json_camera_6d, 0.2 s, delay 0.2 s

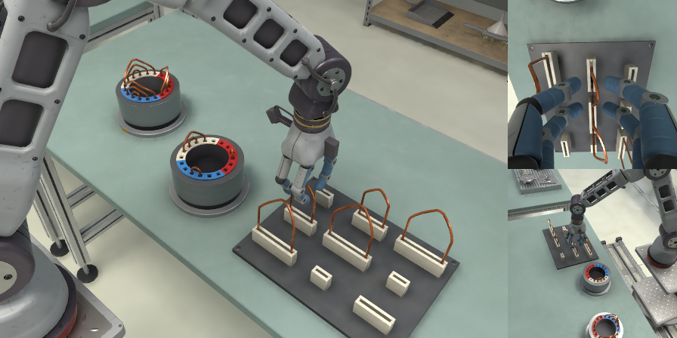R 92 31 909, -1 71 70, 66 -53 54, 25, tips 18 -20 147, 18 21 147, -18 21 146, -18 -21 146. Base. Camera 1636, 1 -71 -71
{"arm": {"position": [0.092, 0.031, 0.909], "rotation": [-0.752, -0.467, 0.464, 0.659, -0.528, 0.536], "gripper": 0.025, "thumb": [0.018, -0.020, 0.147], "index": [0.018, 0.021, 0.147], "middle": [-0.018, 0.021, 0.146], "ring": [-0.018, -0.021, 0.146]}, "base": [0.000, 0.000, 0.000]}

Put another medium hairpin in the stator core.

{"arm": {"position": [0.092, 0.047, 0.925], "rotation": [-0.753, -0.467, 0.464, 0.658, -0.529, 0.536], "gripper": 0.025, "thumb": [0.018, -0.020, 0.147], "index": [0.018, 0.021, 0.147], "middle": [-0.018, 0.021, 0.146], "ring": [-0.018, -0.020, 0.146]}, "base": [0.000, 0.000, 0.000]}
